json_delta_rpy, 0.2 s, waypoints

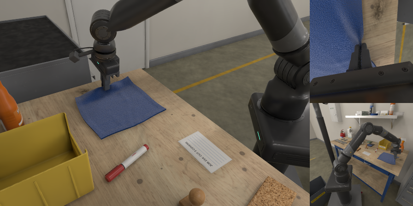R 709 157 936, 14 -14 -98, 71 -68 20, 4. Camera 426 784 1353, 13 -80 -59, -98 -18 2

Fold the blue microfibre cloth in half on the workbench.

{"arm": {"position": {"x": -17.2, "y": 16.3, "z": 17.6}, "rotation": {"roll": -11.0, "pitch": -11.2, "yaw": 1.1}}}
